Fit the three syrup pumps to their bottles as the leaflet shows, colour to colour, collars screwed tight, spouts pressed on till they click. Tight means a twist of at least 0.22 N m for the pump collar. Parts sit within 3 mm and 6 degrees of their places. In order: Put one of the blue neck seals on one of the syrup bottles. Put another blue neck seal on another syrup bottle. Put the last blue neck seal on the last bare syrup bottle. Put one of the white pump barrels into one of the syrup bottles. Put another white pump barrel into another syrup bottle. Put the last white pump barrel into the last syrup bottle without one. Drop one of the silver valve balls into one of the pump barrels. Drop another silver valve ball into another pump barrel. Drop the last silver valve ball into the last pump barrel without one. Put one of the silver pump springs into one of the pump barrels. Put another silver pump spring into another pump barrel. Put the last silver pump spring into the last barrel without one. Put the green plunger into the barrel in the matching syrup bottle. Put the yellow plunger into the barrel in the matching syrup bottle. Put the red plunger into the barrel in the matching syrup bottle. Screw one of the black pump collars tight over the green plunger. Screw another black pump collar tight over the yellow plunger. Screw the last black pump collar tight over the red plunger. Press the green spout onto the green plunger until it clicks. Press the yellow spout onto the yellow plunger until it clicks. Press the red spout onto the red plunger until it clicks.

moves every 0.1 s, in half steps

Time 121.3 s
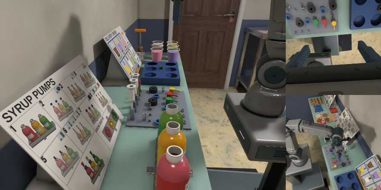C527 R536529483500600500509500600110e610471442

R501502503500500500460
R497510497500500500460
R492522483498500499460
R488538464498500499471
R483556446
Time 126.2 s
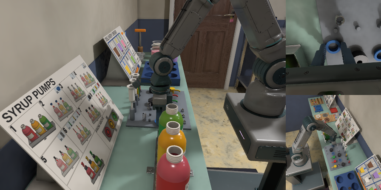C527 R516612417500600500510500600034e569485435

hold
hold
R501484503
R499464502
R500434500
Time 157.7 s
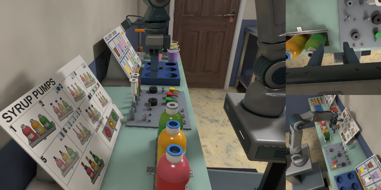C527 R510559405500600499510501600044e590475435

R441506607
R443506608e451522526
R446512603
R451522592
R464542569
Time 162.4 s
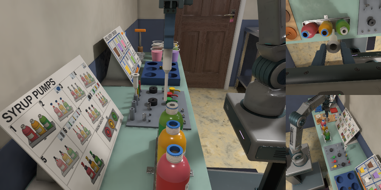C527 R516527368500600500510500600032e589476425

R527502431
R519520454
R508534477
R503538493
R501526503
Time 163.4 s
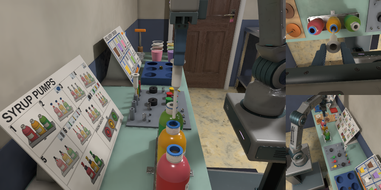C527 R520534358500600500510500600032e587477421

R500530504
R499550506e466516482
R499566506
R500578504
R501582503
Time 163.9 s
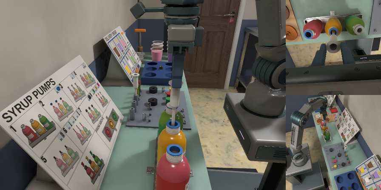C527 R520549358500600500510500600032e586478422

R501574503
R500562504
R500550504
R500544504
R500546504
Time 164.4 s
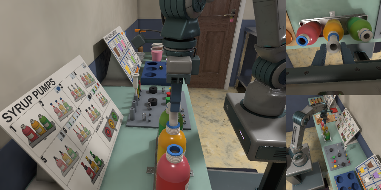C527 R520563359500600500510500600032e583479421

R501552503
R501550503
R500544504
R500532504
R500522504500500500514
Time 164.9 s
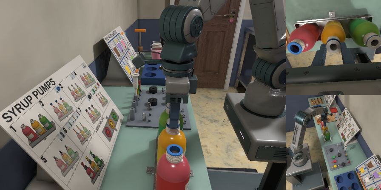C527 R520573358500600500510500600032e579481420

R501510503500500500512
hold
hold
hold
R500502504
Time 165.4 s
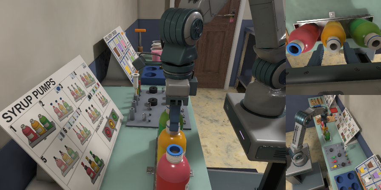C527 R520574358500600500510500600044e579481420

hold
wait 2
R500484504
R499464506
R497442516
R492436532
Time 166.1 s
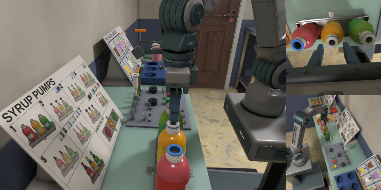C527 R519568359500600500510500600044e581480421

R484446559
R477466584
R470484603
R468496611
R468502617
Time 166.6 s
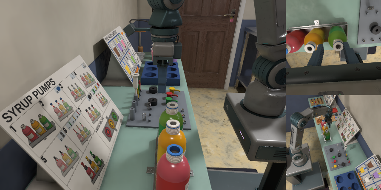C527 R513559382500600500510500600044e587477428

R468502617
R468504617
R468504617
R466504616
R466502616
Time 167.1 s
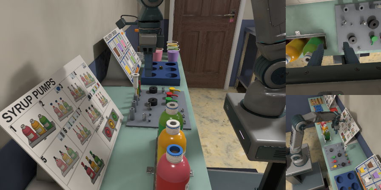C527 R504559411500600500510500600044e587476436

R466504616
R468504617
R469504615
R469504614
R470510607e470516528
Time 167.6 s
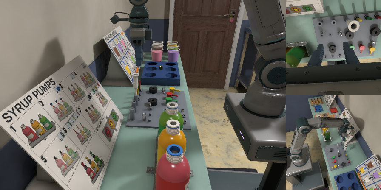C527 R497560437500600500510500600044e582479444

R472522597
R479544574
R486560549
R494560523
R498546510
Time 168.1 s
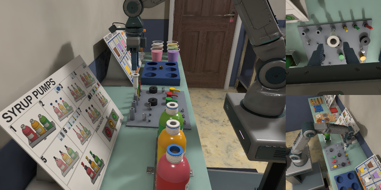C527 R492571454500600500510500600044e575483451

R501526503
hold
hold
hold
R499510502
R499518502
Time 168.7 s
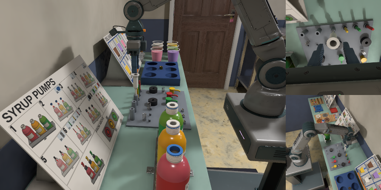C527 R492573454500600500510500600044e574484451

R499522502
R499520502
R501516503
R501514503
hold
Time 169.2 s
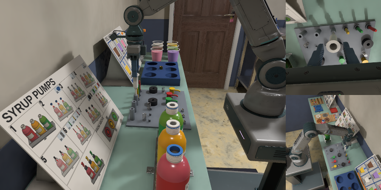C527 R492578454500600500510500600044e573485452

hold
hold
R499502502500500500460
R499502502500500500460
R499504502500500500468
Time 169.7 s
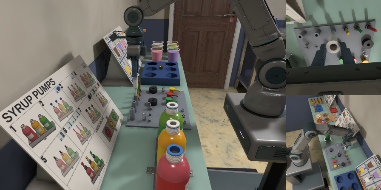C527 R492578454500600500510500600032e573485452

hold
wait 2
R501486503
R501464503
R501434503
R500414500
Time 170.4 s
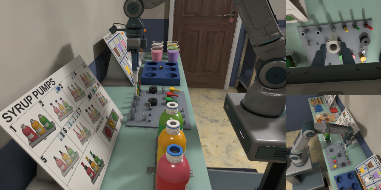C527 R492569453500600500510500600032e575483451

R502402490
R505402474
R512418446
R516440422
R521458402
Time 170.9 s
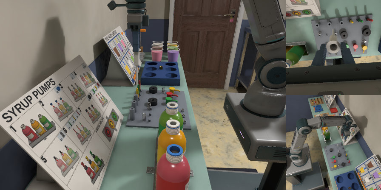C527 R495548440500600500510500600032e582479445

R525468395
R526472391
R525474388
R524474387
R523474389
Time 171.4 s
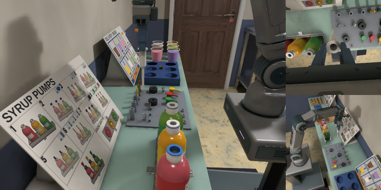C527 R501540412500600501510499600032e587476437

R524472390
R526474391
R524474390
R524474390
R524474390
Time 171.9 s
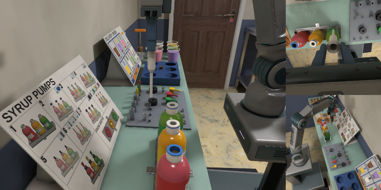C527 R507532383500600501510499600032e586477429

R526474391
R526474391
R524474390
R524476390498498499500
R525478395
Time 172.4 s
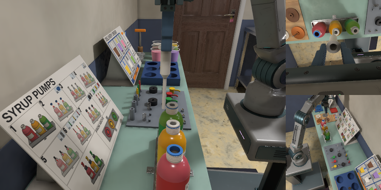C527 R513525354500600500509500600032e580481418

R524484401
R522498413
R516524437
R510548460e468540445
R506554483
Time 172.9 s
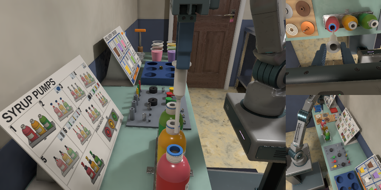C527 R517529335500600500509500600032e575487406

R502546496
R501526503
hold
hold
hold
R501514507
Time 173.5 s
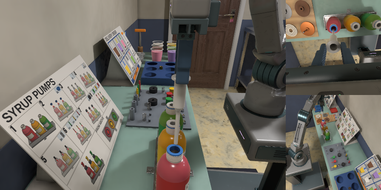C527 R517534335500600500509500600032e574487407

R501530507
R499550506
R499566506
R500578504
R503582503
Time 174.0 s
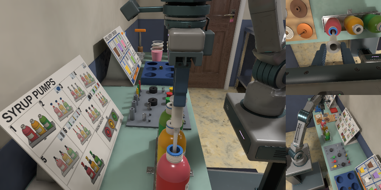C527 R517545335500600500509500600032e574487408

R501574503
R500562504
R500548504
R502542505
R501546503
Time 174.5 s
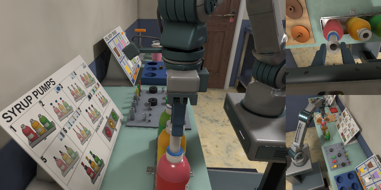C527 R517562335500600500509500600032e572488408

R500552504
R501550503
R502544505
R500532504
R500522504500500500514
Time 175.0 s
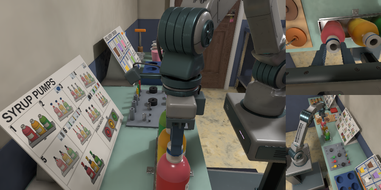C527 R517572335500600500509500600032e570490407

R501510503500500500512
hold
hold
hold
hold
hold
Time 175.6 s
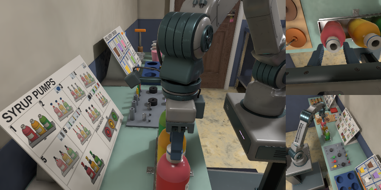C527 R517574335500600500509500600044e570490407

R500484504
R501468507
R505456518
R508458535498500499480
R515474562
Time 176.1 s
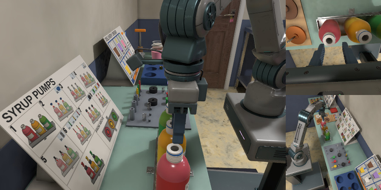C527 R518566339500600500509500600025e573487410

R520492584
R526506600
R529510608
R531510614
R531510614
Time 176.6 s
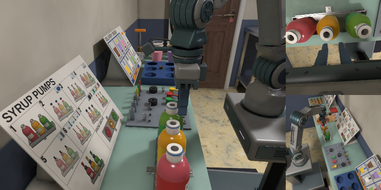C527 R526567365500600499509501600024e587477423

R531512614
R529512613
R531514614
R529518613
R530528611
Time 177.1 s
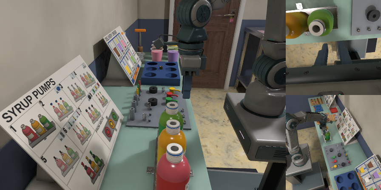C527 R533571392500600499509501600024e603472431

R528540606
R526558596
R522574585502500501500
R516590569
R513598552
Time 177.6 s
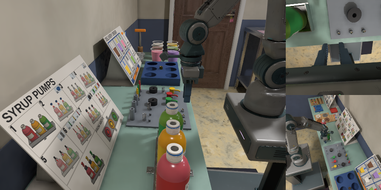C527 R539588413500600500509500600024e605471434

R509600533
R506592520
R504572511
R502548505
R501524503
